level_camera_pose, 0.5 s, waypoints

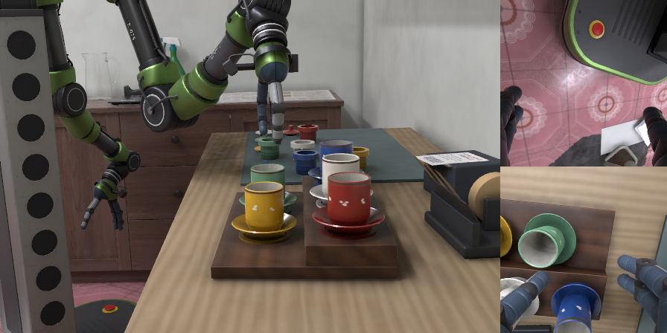R 36 184 1045, 0 100 -1, -12 1 99, 74, tips 0 -46 145, 12 45 147, -12 45 147. L -509 629 1858, -15 95 -26, -55 -30 -78, 126, tips 0 75 145, 12 -74 147, -12 -74 147. Base. Camera 1114, -1 23 97, 100 3 0
R509546511500600499488501599074t500500500i500500500m500500500 L373657715485595474445470422126t500500500i500500500m500500500 B500500500

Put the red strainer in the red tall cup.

R519549562500600500448500585074
